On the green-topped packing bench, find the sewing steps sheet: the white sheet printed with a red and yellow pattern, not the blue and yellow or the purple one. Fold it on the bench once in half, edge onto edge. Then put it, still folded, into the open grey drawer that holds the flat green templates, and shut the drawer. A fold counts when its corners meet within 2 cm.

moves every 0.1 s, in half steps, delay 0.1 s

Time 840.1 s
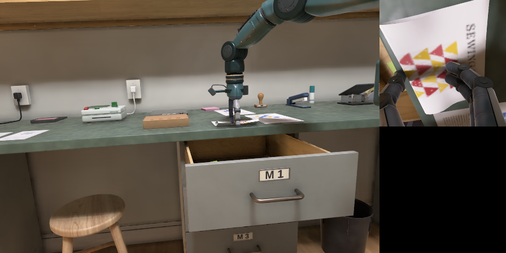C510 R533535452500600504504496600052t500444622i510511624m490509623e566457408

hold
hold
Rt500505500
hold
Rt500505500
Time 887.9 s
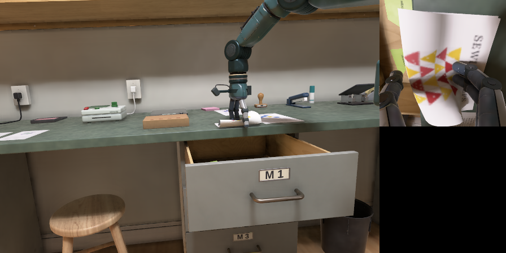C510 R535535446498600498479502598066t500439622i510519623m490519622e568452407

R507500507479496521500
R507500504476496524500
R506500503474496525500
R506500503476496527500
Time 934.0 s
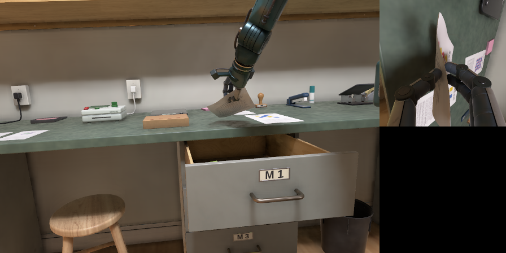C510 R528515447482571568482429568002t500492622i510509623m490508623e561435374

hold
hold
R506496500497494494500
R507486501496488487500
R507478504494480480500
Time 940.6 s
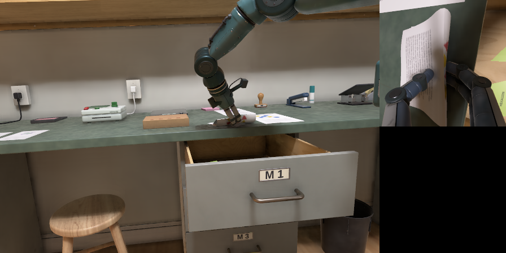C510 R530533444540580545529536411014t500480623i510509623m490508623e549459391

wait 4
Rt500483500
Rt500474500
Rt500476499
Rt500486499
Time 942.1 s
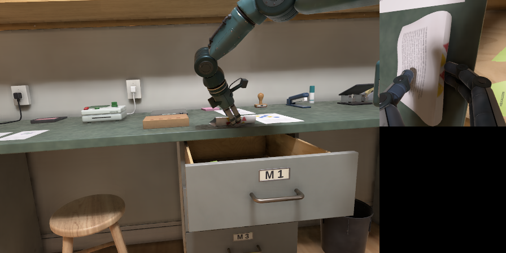C510 R530533444540580545529536411041t500453622i510509623m490508623e549459391

R503474483
R503464480
R506450480501502501500
R506444483501510507500
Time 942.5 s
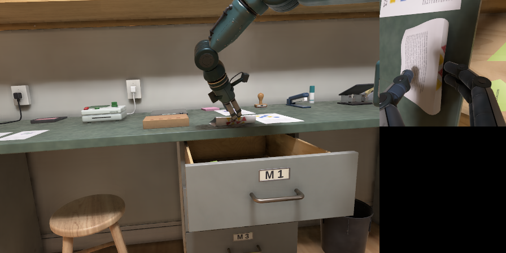C510 R530527441540580546529536411041t500453622i510509623m490508623e549452389

R504458490504534527500
R504478496508558545500
R504486499511570554500
R506488500512572555500
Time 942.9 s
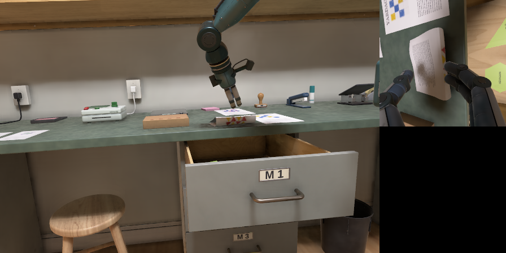C510 R531518439534585540499542409041t500453622i510509623m490508623e554443388

R506488500512570555500
R504490499511570554500
R504490499510570555500
R507492499511572554500
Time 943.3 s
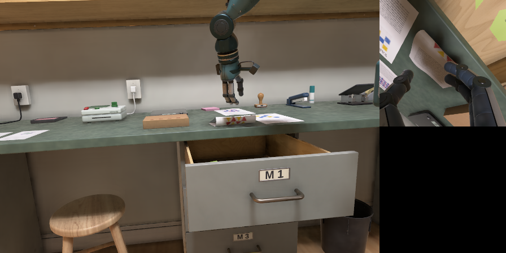C510 R531516439516593534437536432041t500453622i510509623m490508623e561435389

R507492499508574548500
R503492500501578541500
R504494501494582537500
R504496501489584531500
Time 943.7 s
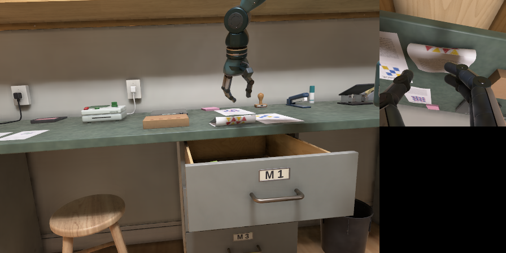C510 R531514440502594535402509482041t500453622i510509623m490508623e567429388

R504498501487584530500
R503500503487584530500
R504502504487584524500
R506504506487586521500
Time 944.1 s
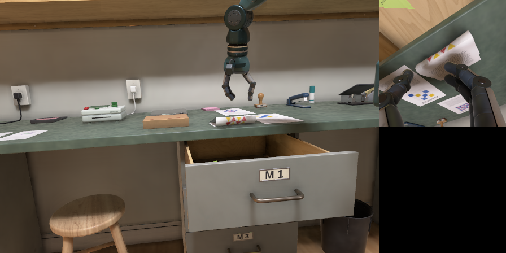C510 R532513440499597525416486552041t500453622i510509623m490508623e567431391

R506506509487586518500
R506508509487582518500
R506508506490568516500
R507506504493550510500
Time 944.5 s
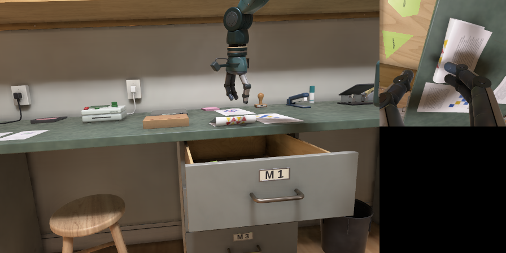C510 R532514442498599517460484590041t500453622i510509623m490508623e567433393

R504504501496526504500
hold
hold
hold
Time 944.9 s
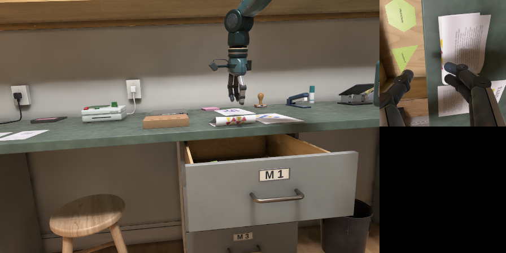C510 R533515443497599513483486598041t500453622i510509623m490508623e567435395

R503514508494500503500t500513500i500525500m500525500
R503530520489502506500t500510500i500526500
R504544533483502508500i500523500m500524500
R504550535479502510500i500512499
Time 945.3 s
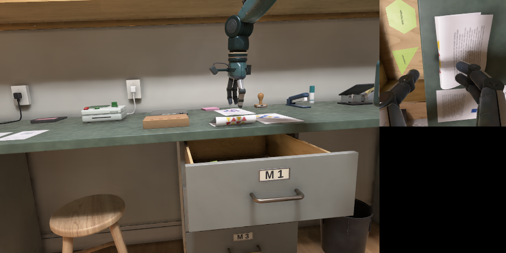C510 R533519446495600507484492598051t500462622i510528624m490527624e567438398

R504534524484502507500
hold
R501500496
hold
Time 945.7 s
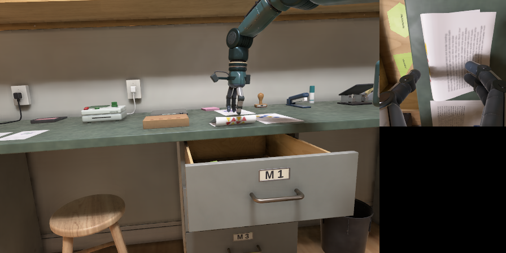C510 R533525450491600498485501599058t500463622i510536623m490536624e569449406

hold
hold
R503512500497500503500
R503522500494500503500
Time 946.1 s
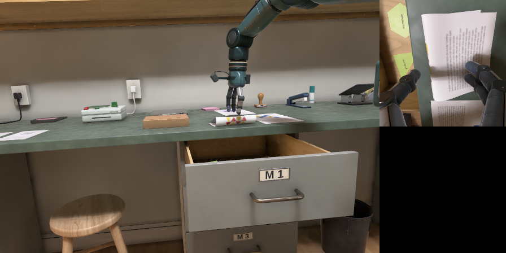C510 R533525450491600498485501599058t500463622i510536623m490536624e569449406

R503524500493500504500
R501524499491500506500
R503522494490500504500
R506518489489498503500
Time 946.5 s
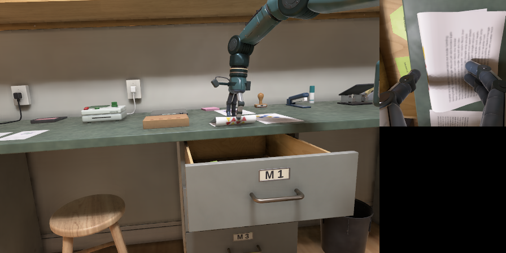C510 R533531450488599492485507599058t500463622i510536623m490536624e569454409

R507508482484498501500
R507500479477498500500
R507496482480498500500
R506498486486498500500
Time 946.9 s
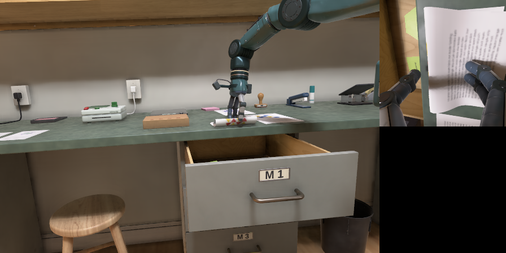C510 R534532447488597478484520597058t500463622i510536623m490536624e570461412

hold
hold
hold
hold
R501500496501506499500
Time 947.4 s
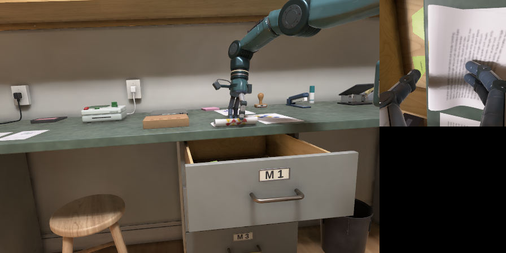C510 R534531446488596474483524596058t500463622i510536623m490536624e571465413

R499500496503512497500
R497500494503514497500
R497500494503512497500
hold
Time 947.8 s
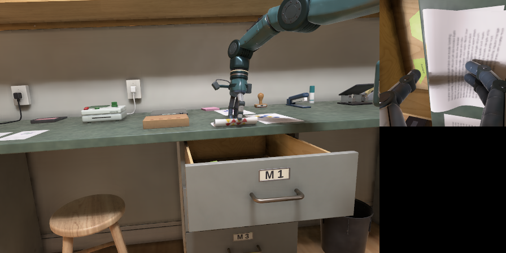C510 R533531445488596476492523597058t500463622i510536623m490536624e570462412

R501500499500502500500
hold
hold
Rt500508500
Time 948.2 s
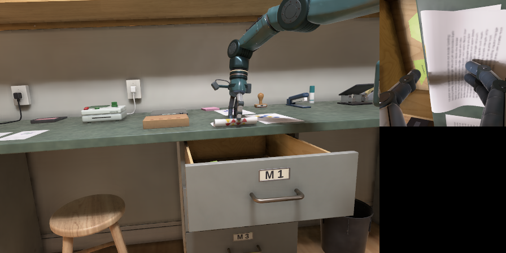C510 R533531445488596477494523597058t500463622i510536623m490536624e570462412

Rt500518500
hold
hold
hold
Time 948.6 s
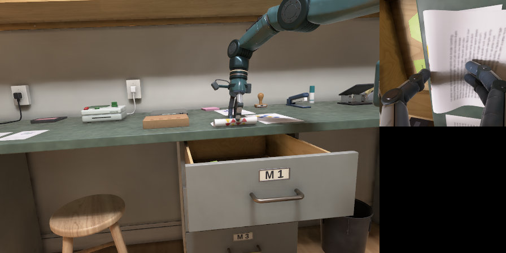C510 R533531445488596477494523597043t500478623i510536623m490536624e570462411

hold
hold
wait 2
R504496493
R503490492503500500500
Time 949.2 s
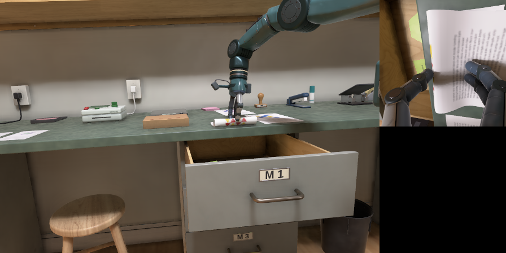C510 R533531445488596477494523597041t500481622i510536623m490536624e570462411

R501484499510500496500
R500484508516502490500
R499488513516502490500
R499492510513502493500
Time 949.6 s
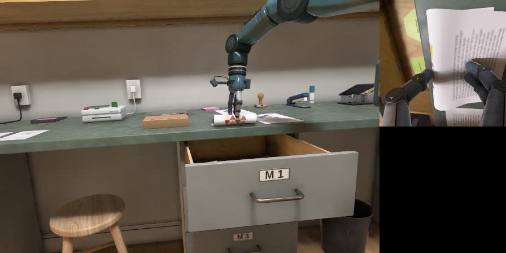C510 R532528446492598485495515599041t500481622i510536623m490536624e569457409

R501496504508500497500
R503500500504500499500
R503500497500500500500
hold
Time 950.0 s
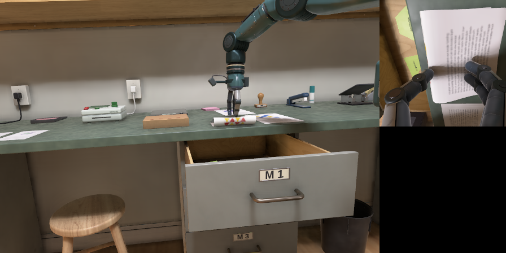C510 R532527448495599490496510599041t500481622i510536623m490536624e567456408

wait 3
Rt500496500i500497500m500498500
Rt500489500i500493500m500493500
hold
hold
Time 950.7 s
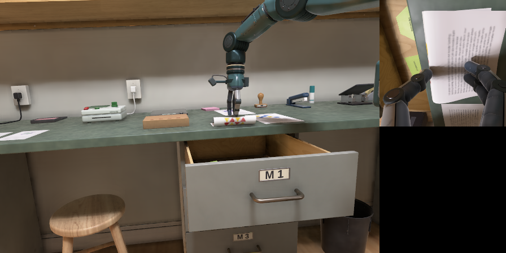C510 R532527448494599489496511599042t500477622i510534623m490534624e567456408

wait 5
Rt500497500i500503500m500503500
hold
hold
Ri500501500
hold
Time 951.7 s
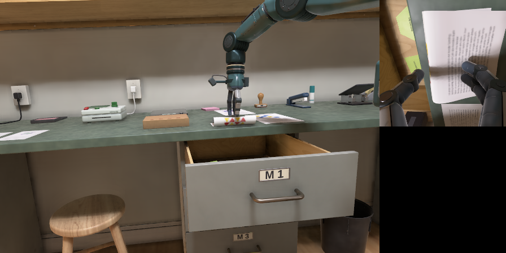C510 R532527448494599489496511599050t500467622i510532623m490532624e567456408

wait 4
R503502500
R501504501
R501506504500502500500
R503508506499502499500
R503508503
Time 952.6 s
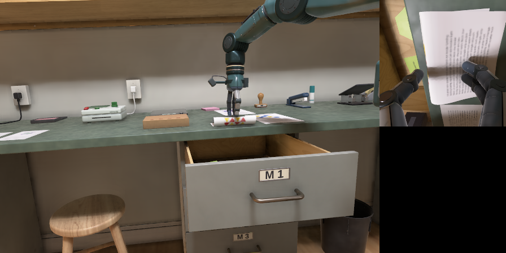C510 R532528449495599489497511599050t500467622i510532623m490532624e567458409

R501508496497500500500
R501508490
R504506487497500500500
R504506487496500501500
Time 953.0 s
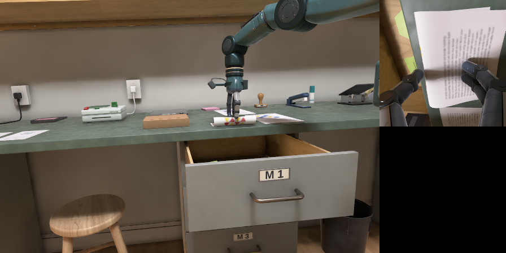C510 R532530449495599487497513599050t500467622i510532623m490532624e567462410

R503506489496500501500
R503508489497500500500
R503510489497500500500
R503508492497500500500
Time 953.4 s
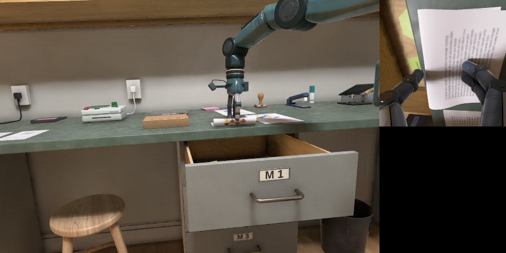C510 R532531447495599484497516599050t500467622i510532623m490532624e567462410

R504506493
hold
hold
hold
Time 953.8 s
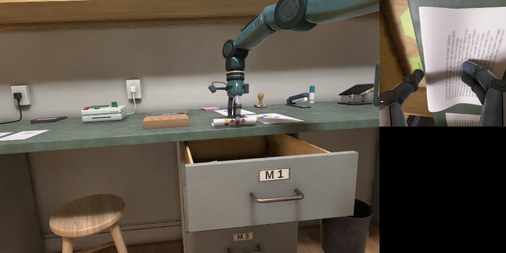C510 R532533446495598483497517598050t500467622i510532623m490532624e567462410

R501496499
R501492499500502500500
R503488497500504500500
R503486497500504500500
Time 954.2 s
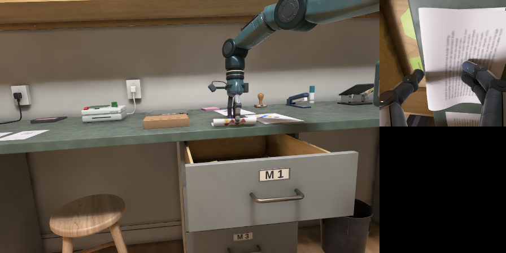C510 R532531446495598483498517599050t500467622i510532623m490532624e567461409

R503488497500504500500
R503492497
R503496497
hold
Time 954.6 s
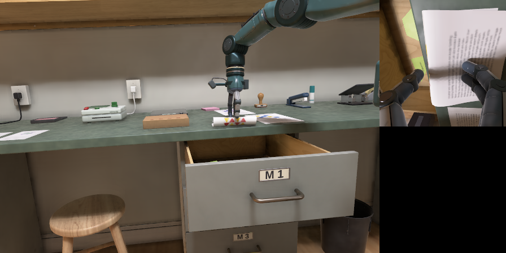C510 R532529446495598483500517599050t500467622i510532623m490532624e567460409

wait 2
Rt500508500
Rt500510500
hold
Rt500504500
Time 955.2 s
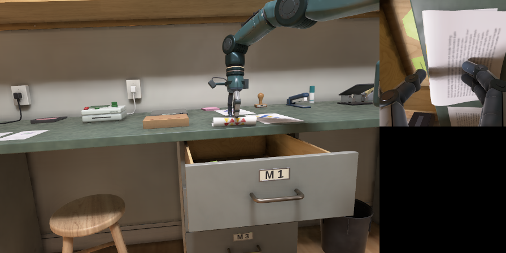C510 R532529446495598483500517599045t500473622i510532623m490532624e567460409

hold
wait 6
R504500496
hold
hold
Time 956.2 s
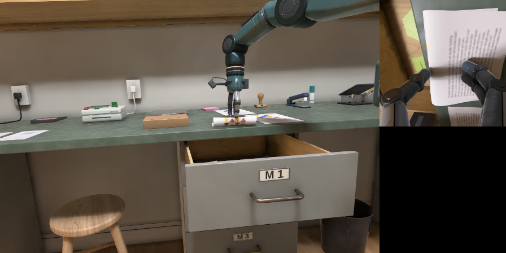C510 R532529446495598483500517599041t500477622i510532623m490532624e567460409

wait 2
Ri500504500m500504500
hold
Ri500504500
hold
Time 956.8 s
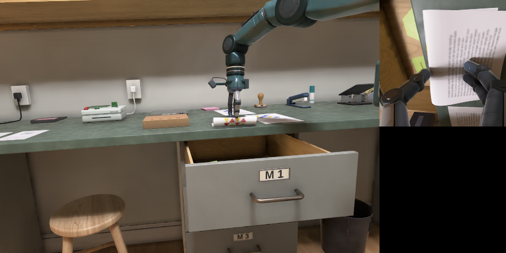C510 R532529446495598483500517599044t500477622i510535623m490535624e567460409

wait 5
R503502497500502500500
R503504497
R504506496500502500500
R504508496501504501500
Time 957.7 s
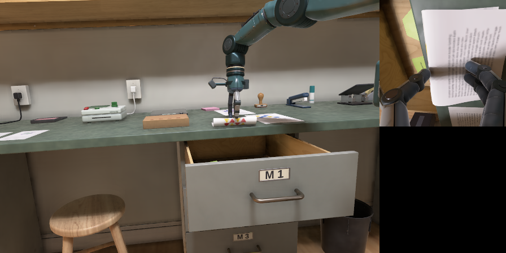C510 R532529446495598483501517598045t500477622i510536623m490535624e567460409

R503508494
R503506492
R503506492
R503506492503500500500
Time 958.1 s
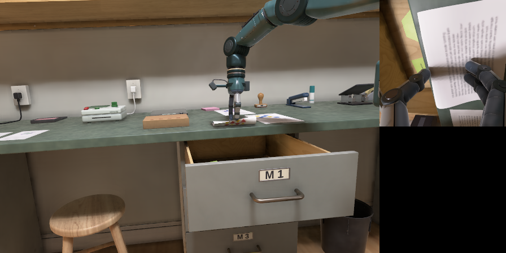C510 R532531445494598483503517599045t500477622i510536623m490535624e567458409

R503506492
R503506492504500499500
R501506493506500500500
R501504496
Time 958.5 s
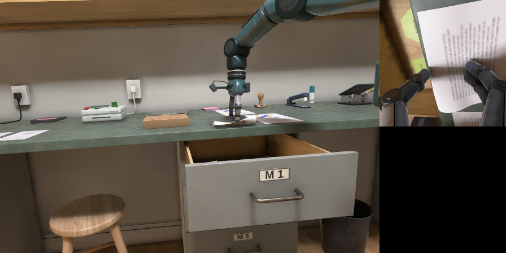C510 R532532444494599485503515599045t500477622i510536623m490535624e567456408

R503504497
R503502497
hold
hold
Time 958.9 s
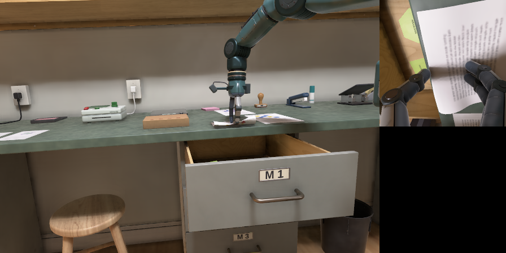C510 R532533443494599487503513599045t500477622i510536623m490535624e567455407

hold
Rt500506500i500493500m500495500
hold
hold
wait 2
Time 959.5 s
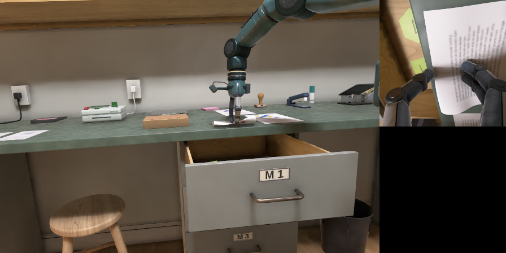C510 R532533443494599487503513599035t500482622i510530623m490531624e567455407

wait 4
R503496500
R503492503
R501488504501498499500
R501486504
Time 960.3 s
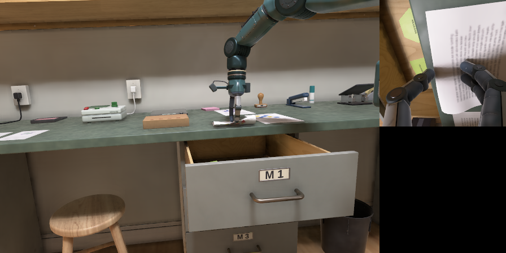C510 R532532444494599487503513599033t500483622i510529623m490531624e567455407

R503484506503496497500
R506484506504494496500
R504488504503494497500
R503502497500500500500
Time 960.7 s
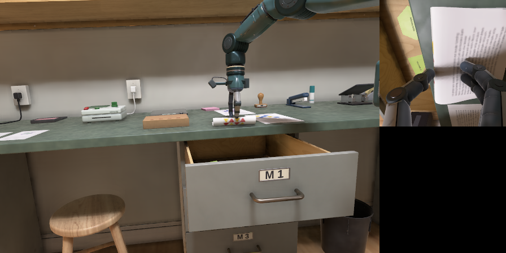C510 R533528446497599489500511599033t500483622i510529623m490531624e567455407

hold
R501502496
hold
hold
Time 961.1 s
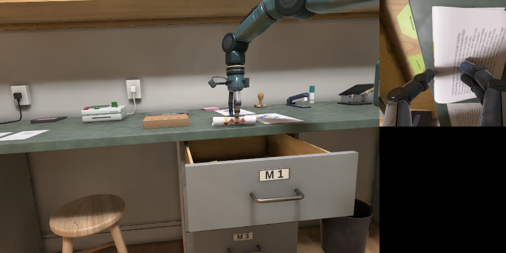C510 R533528446497599489500511599033t500483622i510529623m490531624e567455407

Rt500496500i500504500m500503500
Rt500490500
hold
hold
hold
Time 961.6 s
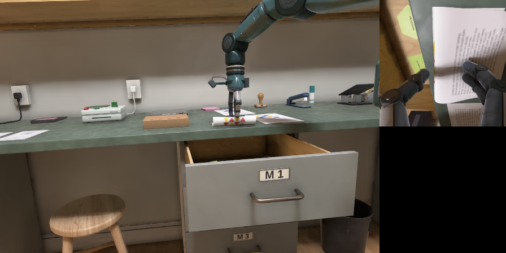C510 R533528446497599489500511599045t500474622i510533623m490533624e566455407

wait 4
Rt500506500i500510500m500510500
hold
hold
hold
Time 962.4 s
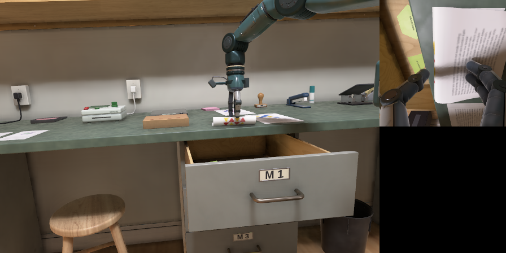C510 R533528446497599489500511599049t500477622i510541623m490541624e566455407

hold
hold
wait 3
R504500504503508497500
R506500509506512494500
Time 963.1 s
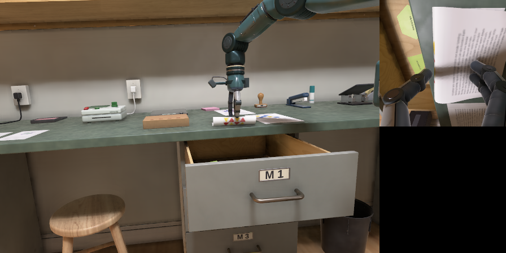C510 R533528446497599489501511599050t500479622i510542623m490543624e566455407

R506500506504508496500
hold
hold
hold
R503504497
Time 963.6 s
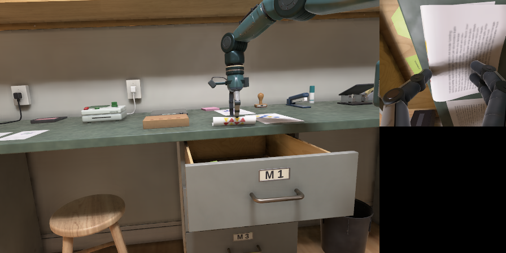C510 R533528447499600491506509599050t500479622i510542623m490543624e566456407

R503506497499500501500
R501508496
R503508494
R501506493
